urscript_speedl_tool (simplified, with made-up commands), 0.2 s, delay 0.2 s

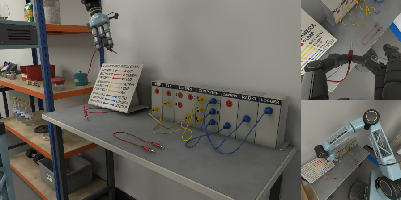R -209 29 1226, 34 93 -18, -4 -17 -98, 6, tips 0 -17 158, 30 95 176, 0 12 161, -30 94 176. Base. Camera 412, 0 24 97, 100 1 0

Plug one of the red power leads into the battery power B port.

speedl(in_tool([0.178, 0.095, 0.107, 0.28, 0.11, -0.44]), a=5)
rq_move(255)
set_thumb([0.000, 0.000, 0.000])
set_index([0.000, 0.000, 0.000])
set_middle([0.000, 0.000, 0.000])
set_ring([0.000, -0.005, 0.000])
set_base([0.000, 0.000, 0.00])
